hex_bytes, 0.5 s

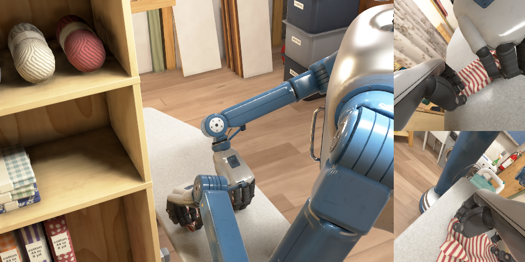R 95 1127 1304, -1 100 3, 51 3 -86, 7, tips 21 53 177, 30 82 179, 6 80 178, -18 81 173, -39 86 155. L -61 1126 1213, -4 100 6, 53 7 -85, 15, tips 21 -44 176, 30 -81 178, 6 -79 178, -17 -77 173, -40 -80 155. Camera 2028, -3 54 84, 100 5 0

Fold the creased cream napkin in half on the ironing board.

7FC7C380A800800800FFF80A8227F680279D7FB7FF7A57FA7FF79280380679D8018037CC815800800800EAB8008008008008718038007E48008008388007FB83E801
